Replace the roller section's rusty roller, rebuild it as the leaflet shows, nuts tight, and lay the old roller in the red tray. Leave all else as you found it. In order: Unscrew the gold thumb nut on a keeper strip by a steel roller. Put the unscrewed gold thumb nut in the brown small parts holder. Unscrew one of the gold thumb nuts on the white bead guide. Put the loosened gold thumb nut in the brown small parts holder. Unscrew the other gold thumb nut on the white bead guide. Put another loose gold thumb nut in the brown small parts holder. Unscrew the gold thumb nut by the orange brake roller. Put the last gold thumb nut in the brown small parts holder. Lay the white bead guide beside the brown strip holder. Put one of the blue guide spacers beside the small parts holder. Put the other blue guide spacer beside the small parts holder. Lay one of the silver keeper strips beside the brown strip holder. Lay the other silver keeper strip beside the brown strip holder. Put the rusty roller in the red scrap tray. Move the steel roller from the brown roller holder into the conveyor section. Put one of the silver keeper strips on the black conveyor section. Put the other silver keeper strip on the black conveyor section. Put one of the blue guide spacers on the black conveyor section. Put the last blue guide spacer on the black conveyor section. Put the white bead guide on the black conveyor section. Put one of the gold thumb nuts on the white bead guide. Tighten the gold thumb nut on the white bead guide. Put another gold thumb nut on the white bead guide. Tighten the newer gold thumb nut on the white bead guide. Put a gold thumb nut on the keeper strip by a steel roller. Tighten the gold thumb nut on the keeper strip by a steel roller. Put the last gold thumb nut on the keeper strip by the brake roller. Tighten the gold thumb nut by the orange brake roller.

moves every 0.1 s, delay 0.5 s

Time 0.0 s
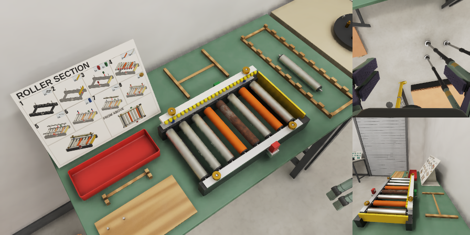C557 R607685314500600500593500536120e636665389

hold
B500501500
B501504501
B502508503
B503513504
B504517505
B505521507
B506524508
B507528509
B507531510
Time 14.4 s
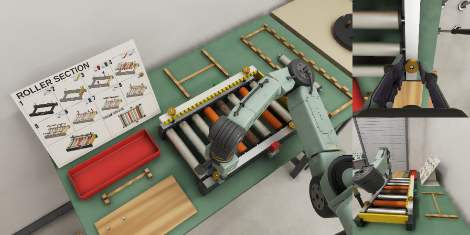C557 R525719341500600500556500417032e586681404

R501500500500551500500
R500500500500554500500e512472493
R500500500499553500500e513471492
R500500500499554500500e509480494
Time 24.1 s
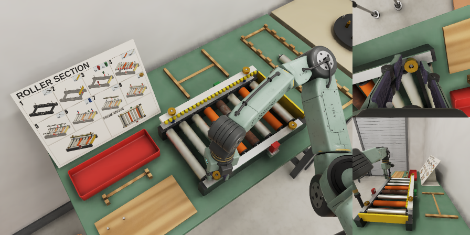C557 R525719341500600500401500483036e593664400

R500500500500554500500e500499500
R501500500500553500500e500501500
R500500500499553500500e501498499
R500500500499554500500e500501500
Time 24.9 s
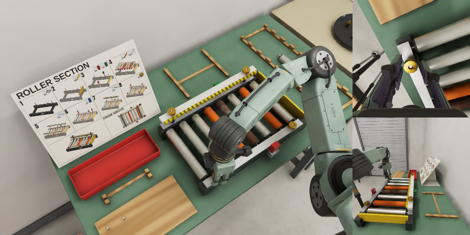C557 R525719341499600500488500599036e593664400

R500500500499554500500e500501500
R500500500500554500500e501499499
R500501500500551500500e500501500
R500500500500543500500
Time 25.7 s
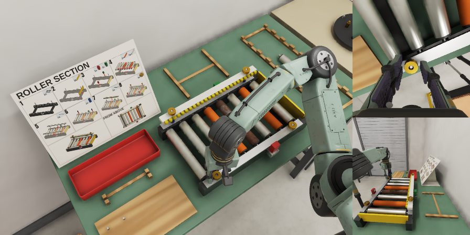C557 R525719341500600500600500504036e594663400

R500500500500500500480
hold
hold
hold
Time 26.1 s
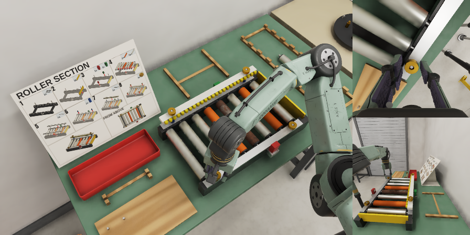C557 R525719341500600500590500456036e595660399

hold
hold
hold
hold
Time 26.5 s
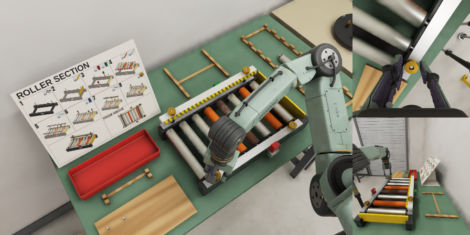C557 R525719341500600500590500456031e595659399

hold
hold
R499500500500488500500
R499500500500475500500
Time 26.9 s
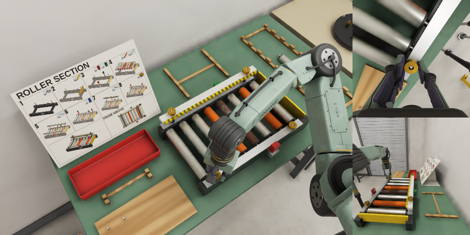C557 R525719341500600500590500456026e595659399

R500499501500463500500
R500499501500454500500
R500499500500452500500
R500499500500451500500
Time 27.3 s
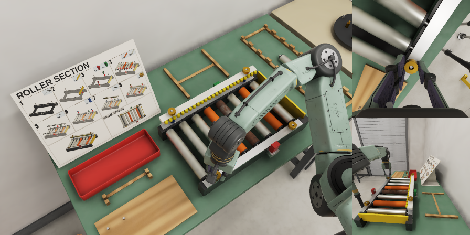C557 R525719341500600500591500458026e595659399

R500499500500451500500e498508502
R500499500500451500500e500501500
R500499501500451500500e501498500
R501499501500450500500e501498500
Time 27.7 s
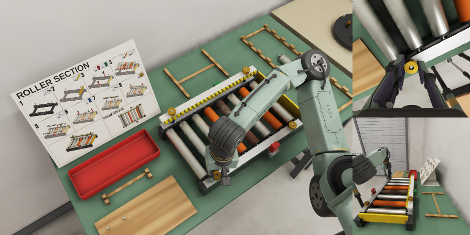C557 R525719341500600500598500517026e591668402

R501499501500450500500e502497500
R501499501500451500500e500501500
R501499501500450500500e501500500
R501498501500450500500e500502500
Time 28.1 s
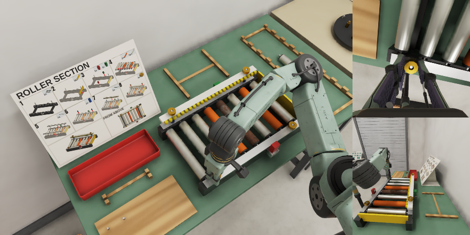C557 R525719341500600500560500580026e589674403

R501498501500450500500e501499500
R501498501501450500500e502495499
R501498502501450500500e501498500
R500498502501450500500e501499500
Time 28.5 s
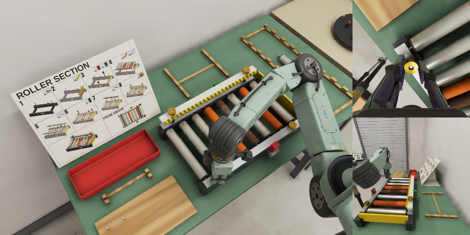C557 R525719341500600500488500599026e589674403

R500498502501451500500e500499500
R500498502501450500500e503494499
R500498502501450501500e501499500
R500498502501451501500e501498500
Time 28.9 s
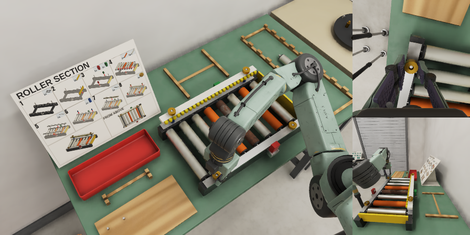C557 R525719340500600499422500563026e589674403

R500498502501451500500e499501500
R500498502501450501500e501498500
R499498502500450501500e502498500
R499498502501451501500e502496499
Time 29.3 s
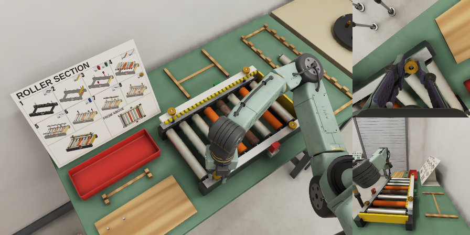C557 R525719340500600499400500492026e589674403

R499498502501450501500e500501500
R499498502500450501500e501499500
R499498501500451501500e498505501
R499498501500452501500
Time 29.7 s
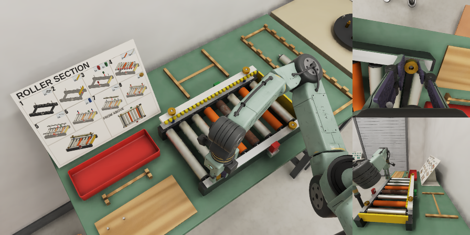C557 R526719340500600500433500426026e589674403

R499497501500460501500e492518502
R499497501500470501500
R499497501500484501500
hold
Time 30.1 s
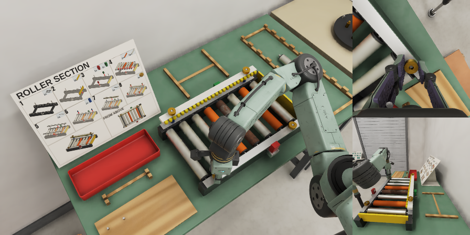C557 R526719341500600500503500400026e589674403

hold
R499497501500500500514
R499497501500500500510
hold
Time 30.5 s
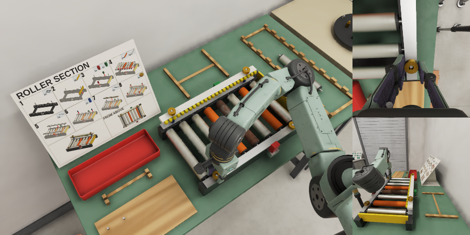C557 R526719341500600500554500416026e586681404

R500500500
R500501500500503501500
R500500500500513500500
R500500500500525500500e506486498
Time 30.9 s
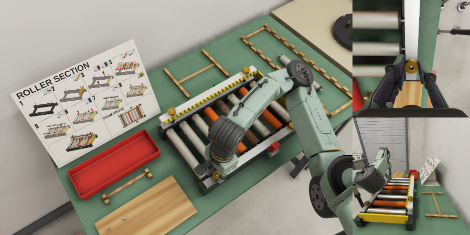C557 R525718341500600500557499418028e585682404

R500500500500538500500
R501500500500549500500e512475496
R500500500500552500500
R500500499500552500500e512473493
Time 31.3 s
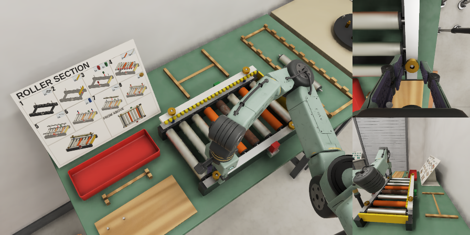C557 R525718341500600500552500415036e585682404

R500500500499553500500
R500499500500553500500e506487496
R500500500500554500500e503493498
R499501500500553500500e501498500
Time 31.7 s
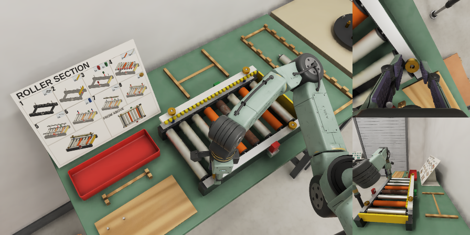C557 R525718341500600500492500400036e589674403

R500500500500553500500e500501501
R500500500500553500500e501498500
R500500500500553500500e500501501
R500500500500553500500e501499500
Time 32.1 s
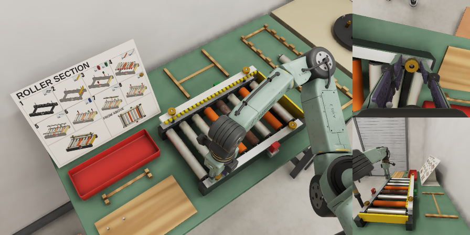C557 R525718341500600500422500437036e593664400

R500500500500553500500e501499500
R500500500500553500500e500501500
R500500500500553500500e500502501
R500500500500554500500e499502501
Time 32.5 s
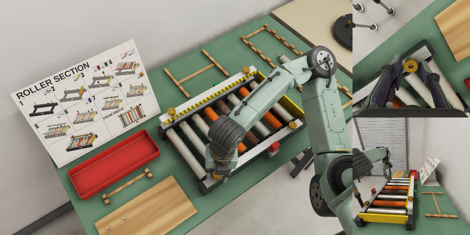C557 R525718341500600500401500514036e593663400

R500500500500554500500e499503501
R500500500500552500500e501498500
R500500500500554500500e500500501
R500500500500555500500e501499500
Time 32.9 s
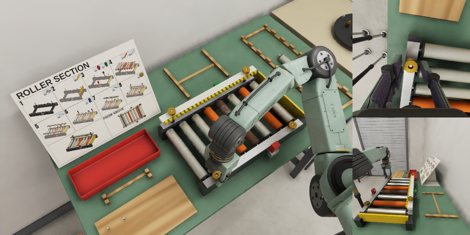C557 R525718341500600500441500581036e593663400

R500500500499553500500e501500500
R500500501499553500500e501501501
R500500500500554500500e501498499
R500501500500554500500e500500500
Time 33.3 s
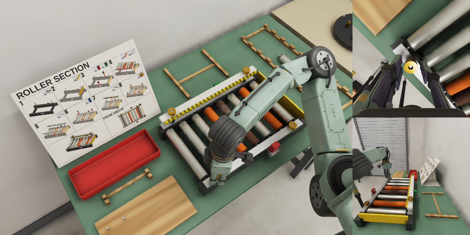C557 R525718341500600500519500598036e593664400

R500500500500553500500e502495498
R500500500500552500500e501497499
R500500500500544500500e501498499
R500500500499531500500
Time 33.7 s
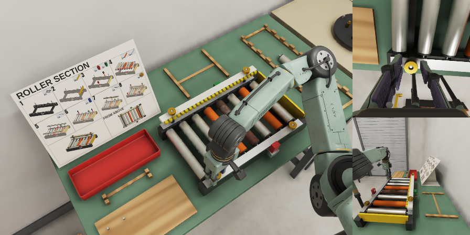C557 R525719341500600500585500553036e594664400

R500500500500517500500
hold
hold
R500500500499500500480
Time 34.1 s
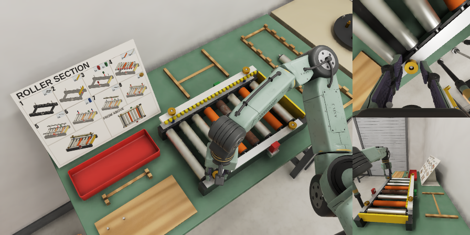C557 R525719341500600500597500477036e594662400

hold
R500500500500500500500
hold
hold
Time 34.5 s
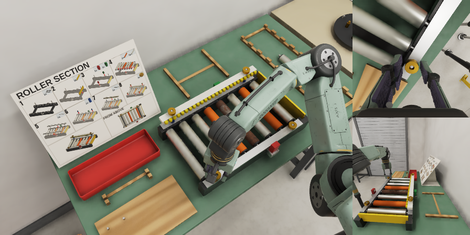C557 R525719341500600500590500456036e595660399

hold
hold
hold
hold
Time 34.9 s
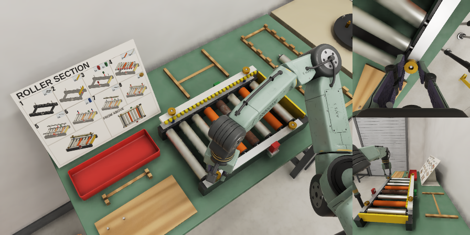C557 R526719341500600500590500456026e595660399

hold
R499500500500488501500
R499500500500475501500
R499500500500463500500
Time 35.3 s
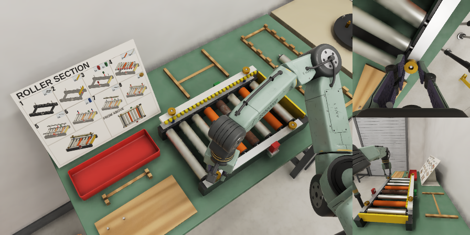C557 R526719341500600500590500456026e595660399

R499500500500454501500
R500500500500451501500e491524507
R500500500500450500500
R500500500500451500500e497508502
R500499500500450500500e501500500
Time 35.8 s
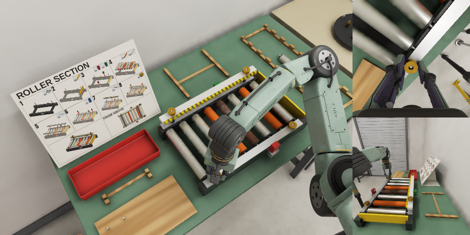C557 R526719341500600500596500473026e594663400

R500499500500450500500e502498499
R500499500500450500500e500502501
R501499500500449500500e501500501
R501499500500450500500e500502501
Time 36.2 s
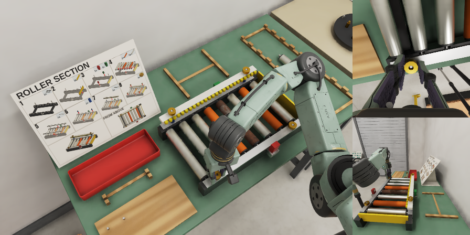C557 R525719341500600500590500543026e589674403

R501499501500450500500e501500500
R501499501500450500500e502496500
R501499501500451500500e501499500
R501499501500450500500e501500500
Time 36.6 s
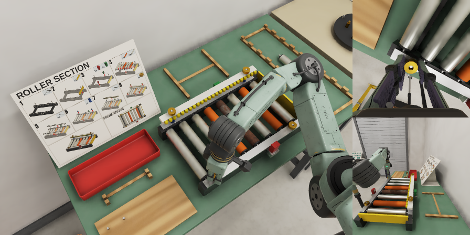C557 R525719341500600500535500594026e589674403

R501499501501451500500e500501500
R501499501501449500500e502495499
R501498502501450500500e500500500
R500498502501450500500e501498500
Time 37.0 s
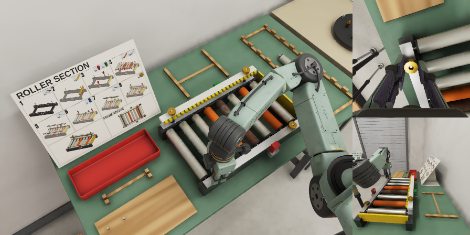C557 R525718340500600500461500592026e589674403

R500498502501451500500e501498500
R500498502501450501500e502496500
R500498503501450501500e500500500
R500498503501451501500e501499500
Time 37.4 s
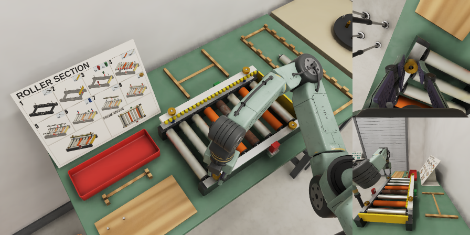C557 R525718340500600499408500539026e589674403

R499498503501450501500e500502500
R499498502501451501500e501500500
R499498502500449501500e503496499
R499498502500450501500e502498500
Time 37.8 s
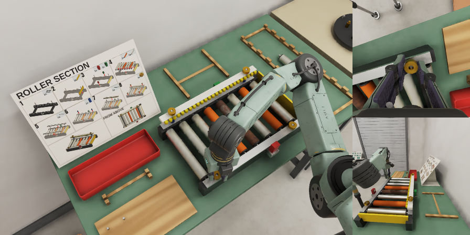C557 R525718340500600499407500464026e589674403

R499498502500450501500e496511502
R499498502500451501500
R499499501500461501500e491518502
R499500501501470500500
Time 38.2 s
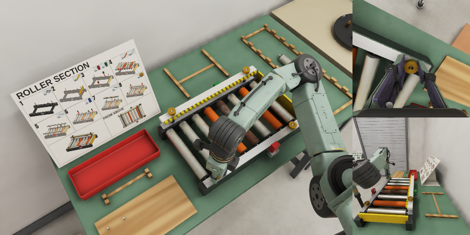C557 R526718340500600500457500410026e588674403

R499500501501483500500
hold
hold
R499499501
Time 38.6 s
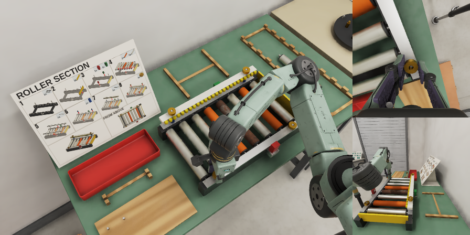C557 R526718341500600499530499405026e587679404

R499498501
R499497500
R499496500
hold
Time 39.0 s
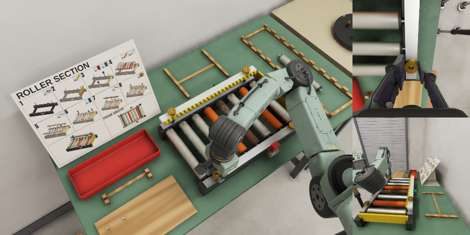C557 R526718341500600500556500417026e585682404

R500498500
hold
hold
hold
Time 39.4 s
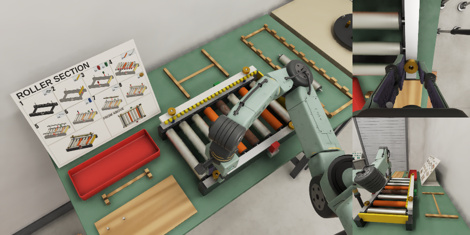C557 R526717341500600500556500417026e585682404

R499490500
R498482499500503500500
R492483494500517500500e496478494
R485489488500532500500
R481495485500541500500e488468489
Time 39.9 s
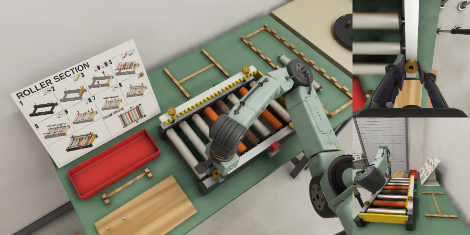C557 R526716341500600500556500417026e584681404

R480499484500544501500
R480501484500544501500e489471487
R480501483499545501500e484480487
R480500483499544501500e479492489
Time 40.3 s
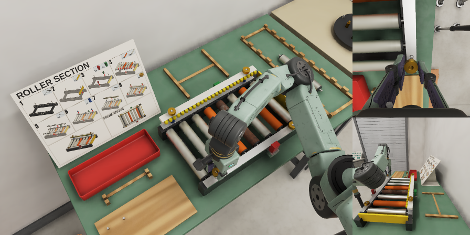C557 R524711340500600500546500411026e583676403

R479501484500545501500e474500491
R480502484500544500500e474502491
R481503484500544500500e476502490
R482506486500545500500e476508492
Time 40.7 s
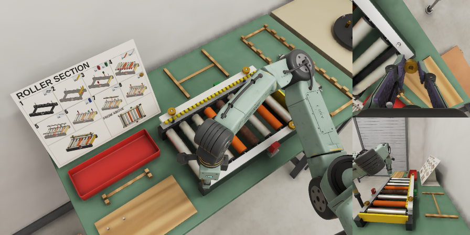C557 R515710333500600501483501401026e577662397

R483512487500545501500
R486522490500542501500e486507495
R491529493500541501500e487517499
R495535497499535500500
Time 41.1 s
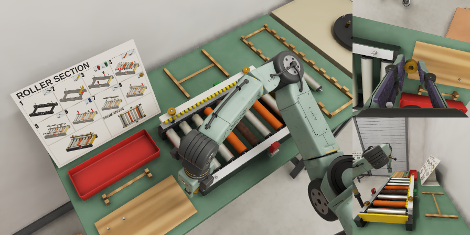C557 R506710325500600500425500434026e566661392

R498536499499528500500
R500529499500521500500
R501519500500514501500
R501509500500507501500
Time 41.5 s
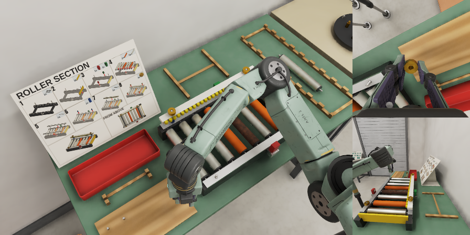C557 R499716320500600500400500495026e557663388

hold
hold
R500502500
R500504500
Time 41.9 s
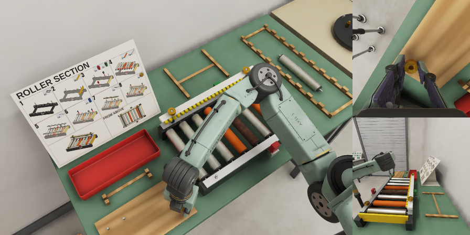C557 R498731319500600500408500538026e554669389

R500504500
hold
hold
R500501500500500499514
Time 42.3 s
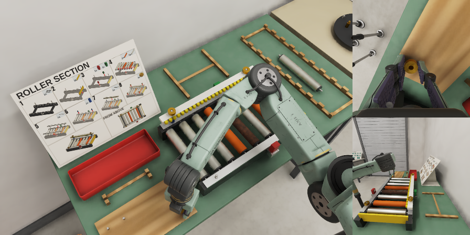C557 R498733319499600500410499544026e555670389

R500501500500500499512
R500500500500500500500
hold
hold
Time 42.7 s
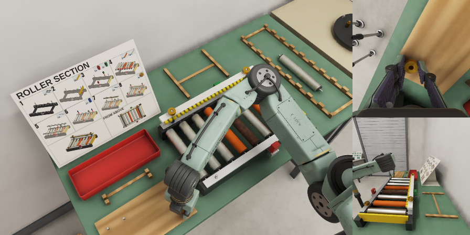C557 R498734319499600500410499544026e555670390

hold
R500494500500502500500e502493499
R500484500500504500500
R500472501500509500500
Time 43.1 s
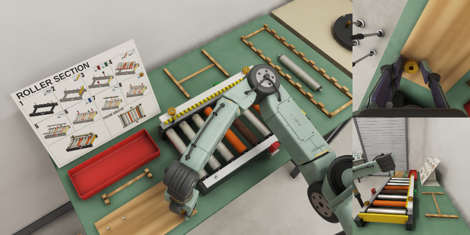C557 R498735319500600500410500544038e554671389

R499463503500515500500e503494499
R499461509500524500500
R498466518500534500500
R497471525500541500500e515490505
R497478527500543499500e513497506
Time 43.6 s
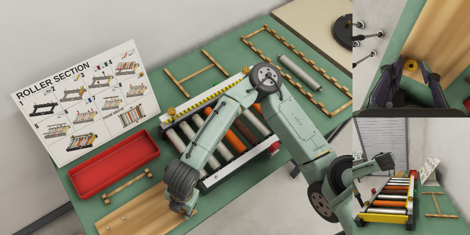C557 R498731319500600500412500547038e555668389

R496481528500544499500
R497481528500545500500e516490503
R497481529500544500500e513495504
R497482530500544500500
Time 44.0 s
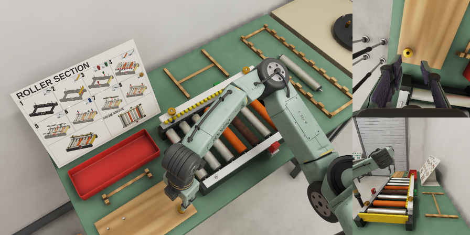C557 R497715323499600500434500575038e559662389

R496484529500543500500
R497485530501544500500e510497502
R497488532500543500500
R496491534500544500500
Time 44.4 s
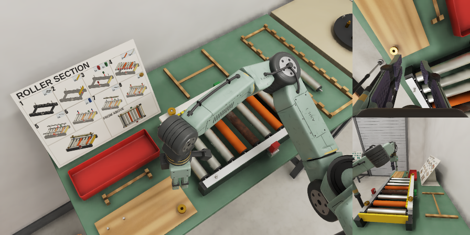C557 R496706335500600500494500600038e566659391

R497493536500543499500e508499503
R496495538500543500500
R495498541500544500500
R496499541501544500500
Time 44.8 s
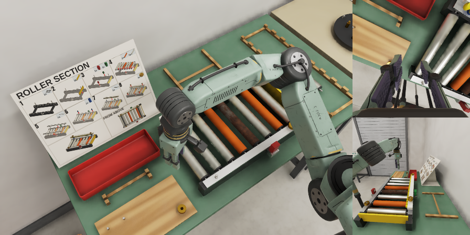C557 R495698348500600500558500582038e571657392

R496499540501543500500e504501502
R496500541501543500500
R496504539500543500500
R497508536500544500500
